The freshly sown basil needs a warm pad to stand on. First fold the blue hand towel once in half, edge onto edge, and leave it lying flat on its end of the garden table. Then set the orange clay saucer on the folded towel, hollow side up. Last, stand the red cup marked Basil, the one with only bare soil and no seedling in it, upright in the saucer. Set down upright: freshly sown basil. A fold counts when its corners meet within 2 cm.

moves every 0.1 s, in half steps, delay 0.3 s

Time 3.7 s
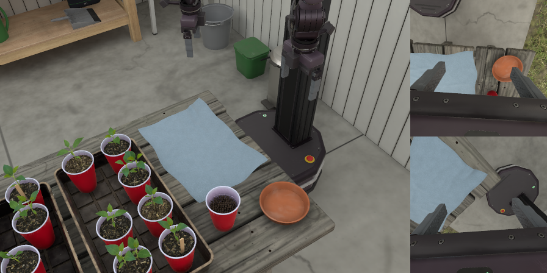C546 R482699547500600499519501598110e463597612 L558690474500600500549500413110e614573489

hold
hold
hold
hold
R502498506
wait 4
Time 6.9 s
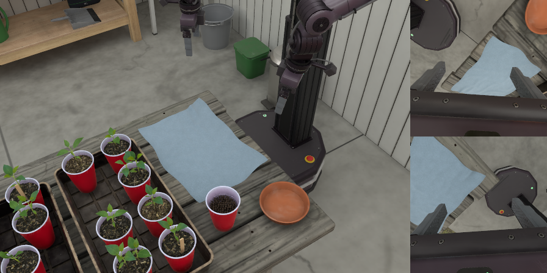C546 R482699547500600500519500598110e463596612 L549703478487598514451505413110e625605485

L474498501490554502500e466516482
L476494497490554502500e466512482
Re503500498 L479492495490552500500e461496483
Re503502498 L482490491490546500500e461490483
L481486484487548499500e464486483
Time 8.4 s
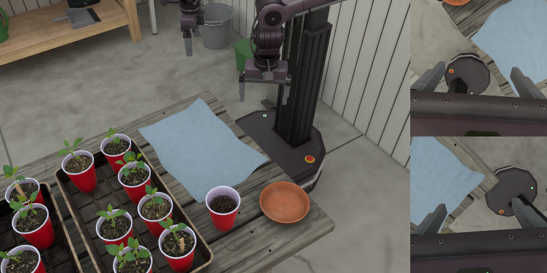C546 R482699547500600500519500598110e463596612 L533700472500600501401500517110e603607475

hold
hold
L502496506
hold
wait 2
R501500502
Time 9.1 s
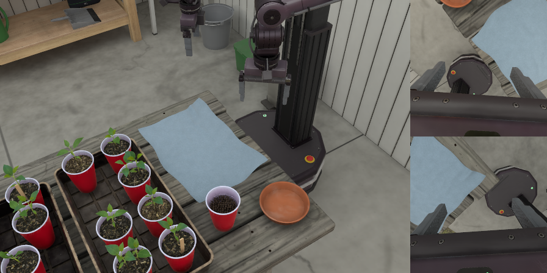C546 R482699547500600500519500598110e463596612 L533699472500600500402500519110e603606475

R501506502e502512496 L501506504e494506499
R501518504e501524497 L501516504e494518499
R501528504e501532497 L501526502e494530499
R501536502e502538496 L501536502e493534497
R502546503e502546496 L499546503e493540497
R501552504e501552494 L499552503e492546498
R501544504e502546496 L502542503e494540499
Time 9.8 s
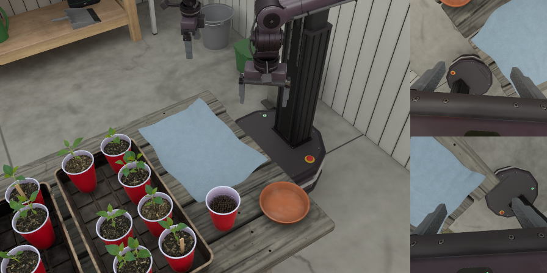C546 R482703547500600500519500598110e463600612 L534703472500600500402500518110e603610475

R501540502e502542496 L502538503e494538499
R502540503e502544496 L499538503e494542499
R501540504e501544497 L502540503e494544499
R499536503e501540497 L501536502e494538499
R501532502e502536496 L501532502e494534499
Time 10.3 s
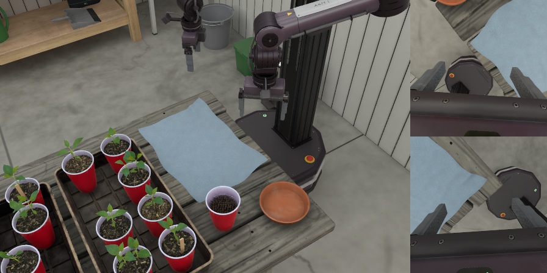C546 R482716547500600500519500598110e463612611 L533716472500600500402500519110e603621475

R501534502e502538496 L499534503e494536499
R501536504e502540496 L501536504e494538499
R501538504e501542497 L502538503e494538499
R501534502e502538496 L502532503e494536499
R501534502e502538496 L501532502e494536499
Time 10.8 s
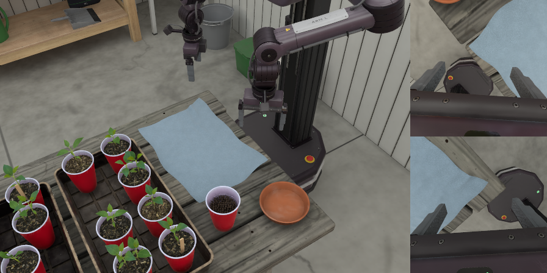C546 R482726547500600500519500598110e463623611 L533726472500600500402500518110e603632475

R499536503e502538496 L499534503e494538499
R501536504e501540497 L502536503e494538499
R502532503e501536497 L501532502e494532499
R501530502e502532496 L501530502e494530499
R501532502e502534496 L501532504e494532499
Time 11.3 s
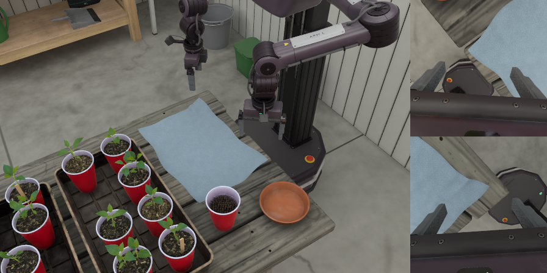C546 R482737547500600500519500598110e463633611 L533737472500600500402500518110e603643475

R499532503e502538496 L499532503e494534499
R499532503e502538499 L499530503e494536499
R499528503e502536499 L501528502e497540499
R502518503e502526499 L501518502e497530499
R502508503 L502506503
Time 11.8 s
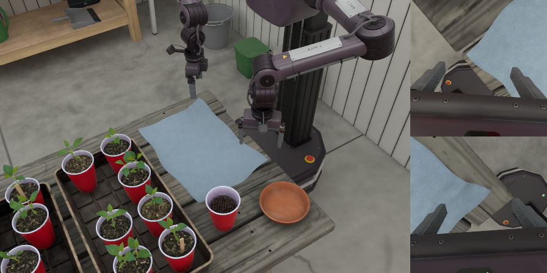C546 R482746547500600500519500598110e463643611 L533746472500600500402500518110e603652475

hold
hold
hold
hold
R501512502500496500460 L499512503500500500460
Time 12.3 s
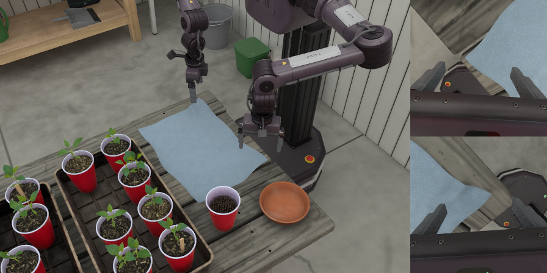C546 R482751548500600500519500598110e463648612 L534750472500600500402500518110e603658475

R503522501500494500460 L501524504500498500460
R504528499499494498460 L503528505500498500460
R503526501499492498500 L501526504
R503526501500492500460 L501526504500498500460
R503528501500494500460 L502526506500498500460
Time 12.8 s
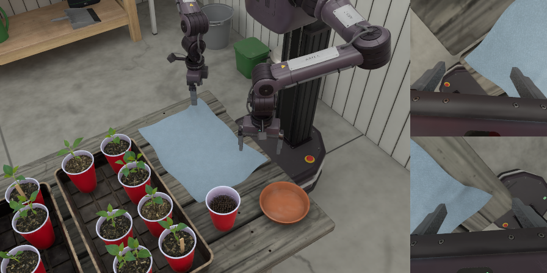C546 R482753547500600500517500599110e464649611 L533753472500600500402500518110e602658475

R502528503500498500463 L501528504498500501462
R502528503 L501528502
R501518502 L501516502
hold
hold
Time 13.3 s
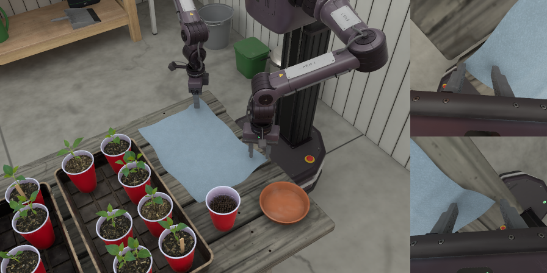C546 R483762547501600500511500599065e464654609 L534762473500600500401500517035e600660475

hold
hold
hold
R499500503 L499502503
R499504503 L499506503
R502506503 L501510502
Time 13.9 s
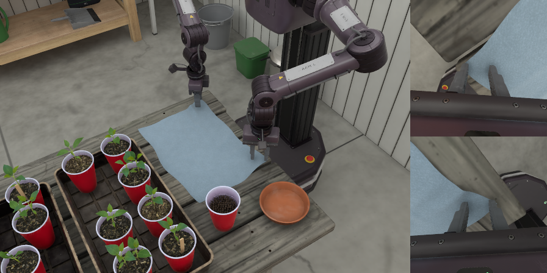C546 R483764547500600500511500599033e464655608 L534764473500600500401500517033e600660475

R502504503 L502510503
R501504502
hold
hold
L501508502
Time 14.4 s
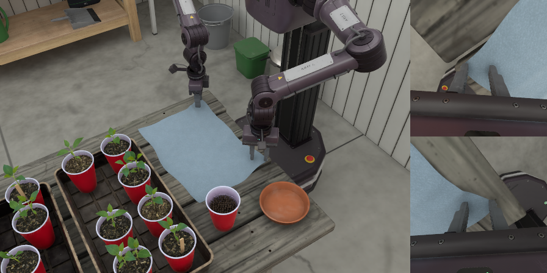C546 R483764547500600500512500599033e464656608 L533764473500600499401500517033e599660474

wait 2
R501506502
hold
L502506503
hold
R500504500500498500490 L499506503500500500490
R499504496 L495508503
R500506493500500500490 L492506503501498502490
R500506493 L492506503501498502490
R500506493500500500490 L492506503500500500490
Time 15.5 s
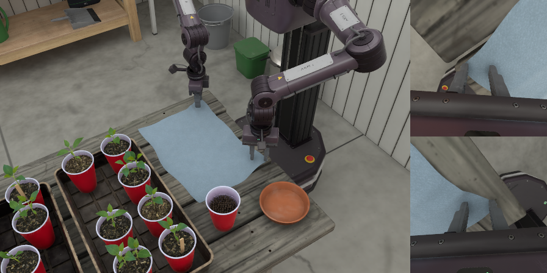C546 R483764547500600500511500599033e465656608 L533764473500600500401500517033e598660474

R502506492499500498490 L491506504500502500490
R502506492499500498491 L491506504500500500493
R500506490500500500493 L491506504500500500494
L493506505
R501506497498500501495 L497506502
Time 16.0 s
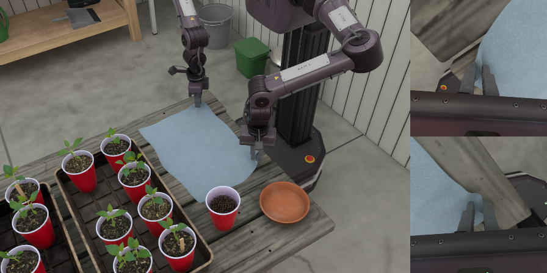C546 R482764545500600501511499599014e466657606 L531764473500600500401500517011e596660474

hold
hold
R494474495498512497500 L493476497501488502500
R486444488494526495500 L484448491501474502500
R481432484492534496500 L478434489501468502500
